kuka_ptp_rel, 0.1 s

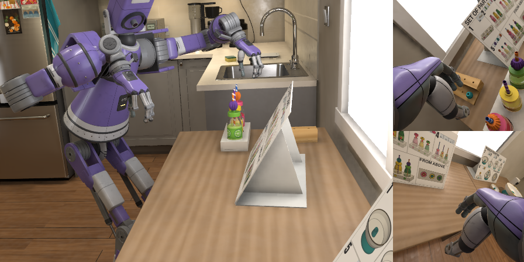R joints 72 79 -22 142 -113 96 -115, 405 -289 227, -1 0 -100, 97 -24 -1, 67, tips 15 6 125, 24 88 126, 7 88 125, -10 40 66. L joints 125 85 -76 126 82 -76 36, 448 305 254, -2 0 -100, -99 12 2, 43, tips 15 -18 125, 24 -75 125, 6 -76 125, -10 -40 66. Torso joints 392. Base. Camera 1312 -1229 548, -57 77 -28, 81 58 -6

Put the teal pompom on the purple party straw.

R: GRIP(66.9)
L: PTP_REL {A1 -0.67, A2 -1.69, A3 -0.09, A4 -2.73, A5 -0.95, A6 0.21, A7 -0.12}
